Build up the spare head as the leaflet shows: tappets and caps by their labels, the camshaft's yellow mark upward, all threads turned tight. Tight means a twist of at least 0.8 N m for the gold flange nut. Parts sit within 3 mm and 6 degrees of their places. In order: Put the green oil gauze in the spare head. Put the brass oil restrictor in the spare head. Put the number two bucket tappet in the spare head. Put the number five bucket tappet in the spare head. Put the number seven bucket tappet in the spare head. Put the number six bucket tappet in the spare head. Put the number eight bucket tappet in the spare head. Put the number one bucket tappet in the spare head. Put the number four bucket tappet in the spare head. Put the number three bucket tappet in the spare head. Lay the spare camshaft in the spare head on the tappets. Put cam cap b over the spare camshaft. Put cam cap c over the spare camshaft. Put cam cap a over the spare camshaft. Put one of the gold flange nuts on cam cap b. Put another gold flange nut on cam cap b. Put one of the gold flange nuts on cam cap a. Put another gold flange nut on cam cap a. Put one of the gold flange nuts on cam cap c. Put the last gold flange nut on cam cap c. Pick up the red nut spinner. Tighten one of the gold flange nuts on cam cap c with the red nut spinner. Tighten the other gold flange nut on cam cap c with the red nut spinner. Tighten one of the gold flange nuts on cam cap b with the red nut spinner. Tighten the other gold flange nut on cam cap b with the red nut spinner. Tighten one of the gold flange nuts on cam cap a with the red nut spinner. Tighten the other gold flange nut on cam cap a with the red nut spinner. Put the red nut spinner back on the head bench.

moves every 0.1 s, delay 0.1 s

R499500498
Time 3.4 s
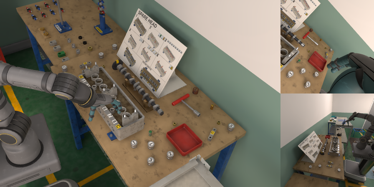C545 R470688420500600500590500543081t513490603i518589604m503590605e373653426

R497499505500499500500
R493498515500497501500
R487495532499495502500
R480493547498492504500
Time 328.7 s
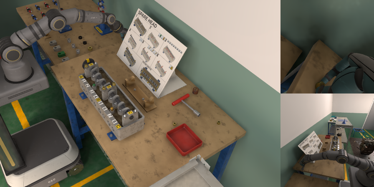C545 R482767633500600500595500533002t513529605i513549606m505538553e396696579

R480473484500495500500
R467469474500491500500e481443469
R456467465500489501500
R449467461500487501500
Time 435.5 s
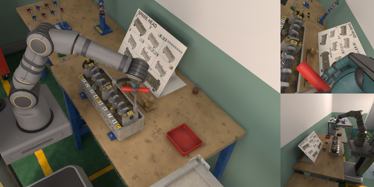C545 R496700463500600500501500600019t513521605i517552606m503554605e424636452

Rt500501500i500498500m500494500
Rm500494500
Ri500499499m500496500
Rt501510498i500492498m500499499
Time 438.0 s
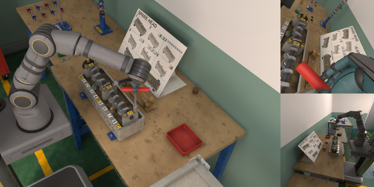C545 R496700463500600500499500600014t513523605i519549606m503550605e424636452

R491479501508502500500
R484483502513504501500
R478487503515504500500
R478493504514504500500
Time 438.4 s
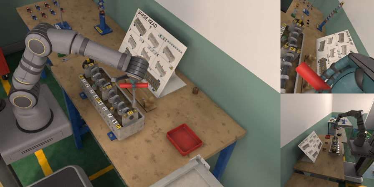C545 R493694463500600509502491600014t512523605i519549606m503550605e420634451

R481496504512503500500
hold
hold
R498500500
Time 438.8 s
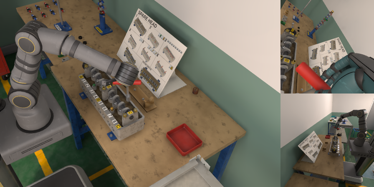C545 R487692465502598520505479598014t512523605i519549606m503550605e416633450

hold
hold
hold
B500501500
B496509500
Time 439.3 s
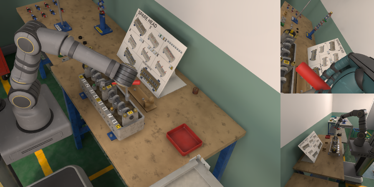C545 R487693465501598522505478598014t512523605i519549606m503550605e415632450

Rt504521494i498485494 B491523499
B485537498
B481546498
B481547498
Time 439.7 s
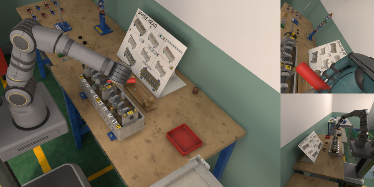C545 R478693471501598522505478598014t513523605i518549606m503550605e404632458

B484541498
B489528499
hold
hold
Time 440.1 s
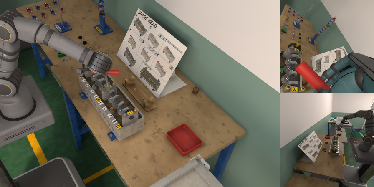C545 R464692481502598521506479598014t513523605i518549606m503550605e394632465

hold
hold
hold
hold
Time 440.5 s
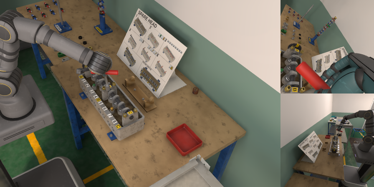C545 R465693480501598521506478597014t513523605i518549606m503550605e393632465

hold
R501493500
R499488500
R494488501503501500500
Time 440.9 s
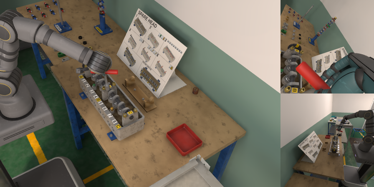C545 R465692480501598521506478597014t513523605i518549606m503550605e393632465

R489493502506502500500
R484505502510503500500
R483514502512503500500
R487520501511503500500
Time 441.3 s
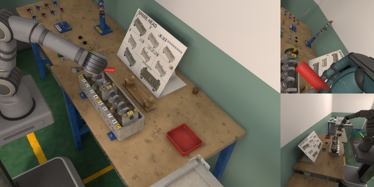C545 R461691481502596528508472596014t513523605i518549606m503550605e390631465

R493519501
R497514500504501500500
hold
hold
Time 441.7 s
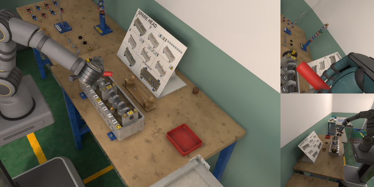C545 R459696482503593536510464593014t513523605i518549606m503550605e390631464

hold
hold
R502502502499499500500
R503504503498498500500
R503505504
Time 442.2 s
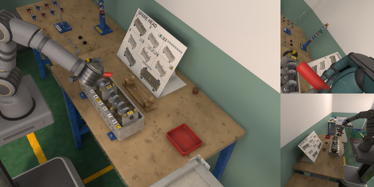C545 R459697482503594535509465593014t513523605i518549606m503550605e391632464

R502504503
R501503503499499500500
R501502504
R501501505t502521493m501494498
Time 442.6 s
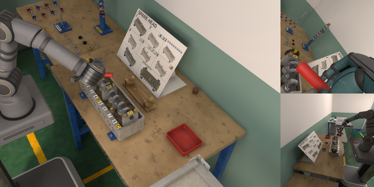C545 R459698483502594534508466594014t513523605i518549606m503550605e392632465

R501500505
R501499506498500500500
R501498507496500500500
R501498510493500500500
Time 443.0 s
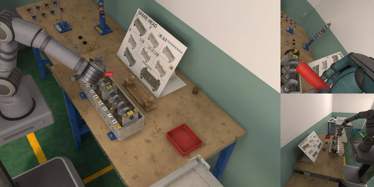C545 R460699484502594533507467594014t513523605i518549606m504550605e392632465

R501497513490500501500
R501496515488500501500
R502496516487500501500
R502496517486500501500
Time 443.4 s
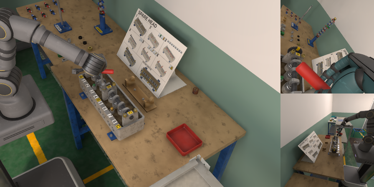C545 R460698488501598521508479597014t512523605i518549606m504550605e389631466

R502497518486500501500
R502498517486500501500
R502499516487499500500
R501499513489496500500
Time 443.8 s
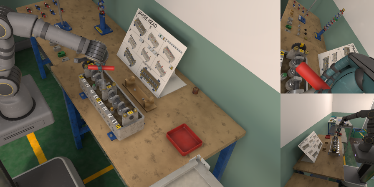C545 R460698493499600506508494600014t512523605i518549606m504550605e387631468

R501499510492493500500
R501500506495500500500
R501500503498509500500
R501500501499518500500
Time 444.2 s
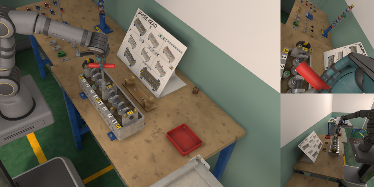C545 R461698495499600499505501600014t512523605i518549606m504550605e388631469

R500500500500521500500t504521493
R501501500500519500500
R501501500500514500500
R501501500500509500500
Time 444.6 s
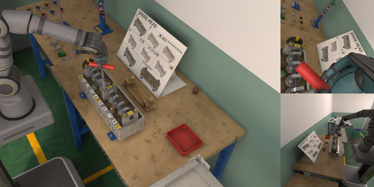C545 R461698496499600499527501596014t513523605i518549606m504550605e382629468

hold
R500501500
hold
hold
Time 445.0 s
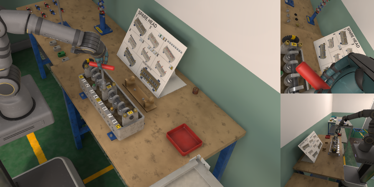C545 R461698496499600499531501595014t513523605i518549606m504550605e381629468

hold
R501501500t502511497i499492497m500497498
Rt500499500i500499500m500499500
Ri500501500m500501500
Rt500499500i500502500m500502500
Rt500499500i500502500m500503500
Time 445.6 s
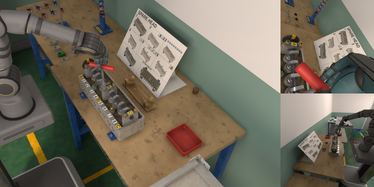C545 R461699496499600499531501595018t513521605i519551606m504551606e381629468

Rt500498500i500503500m500503500
Rt500493499i500511499m500508500
Rt500490499i499515499m500512500
Rt500486499i499517499m500516500
